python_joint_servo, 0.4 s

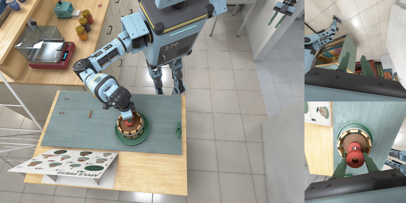R joints 86 79 -58 107 91 -105 -55, 389 -467 223, -1 0 -100, -99 14 1, 51. L joints 60 118 -61 85 139 -85 -101, 234 640 248, 20 -44 -87, 92 38 2, 34. Torso joints 492. Base. Camera 765 -473 1051, -43 16 -89, 44 90 -4
right.servo_j([1.496, 1.386, -1.012, 1.868, 1.593, -1.832, -0.959])
right.gripper.move(0.051)
left.servo_j([1.045, 2.059, -1.061, 1.486, 2.426, -1.477, -1.757])
left.gripper.move(0.034)
torso.move(0.492)
base.move(0.000, 0.000, 0.000)

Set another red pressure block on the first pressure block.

right.servo_j([1.474, 1.408, -1.019, 1.862, 1.576, -1.804, -0.989])
right.gripper.move(0.041)
left.servo_j([1.045, 2.059, -1.061, 1.487, 2.426, -1.477, -1.756])
